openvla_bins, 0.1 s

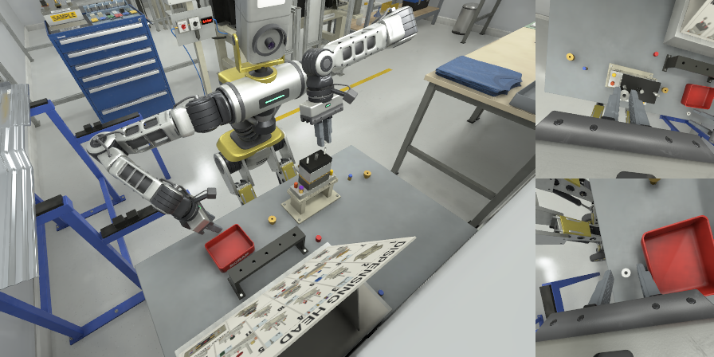R -168 141 804, 39 43 81, 57 58 -58, 42. L 161 -109 728, 20 81 55, -82 45 -36, 16. Base. Camera 714, -5 -68 -73

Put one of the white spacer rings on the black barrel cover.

128 128 128 128 128 128 96 129 129 127 128 128 128 0 128 128 128
